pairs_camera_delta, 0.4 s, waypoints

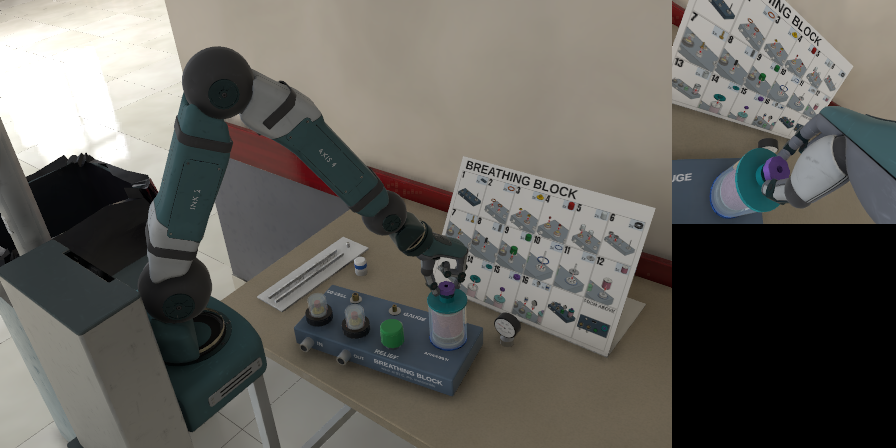R 208 116 1279, 12 83 54, 95 -26 19, 15, tips 14 26 125, 15 68 125, 7 45 63. Base. Camera 996, -12 -83 -54

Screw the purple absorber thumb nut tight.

position x=+0 y=-1 z=+0 rotation rx=+0.0 ry=+0.0 rz=-0.1 grip=+5 thumb thumb_x=-10 thumb_y=-2 thumb_z=+0 index index_x=+9 index_y=+3 index_z=+0 middle middle_x=+0 middle_y=-1 middle_z=+3 | base forward=+0 left=+0 turn_left=+0.0
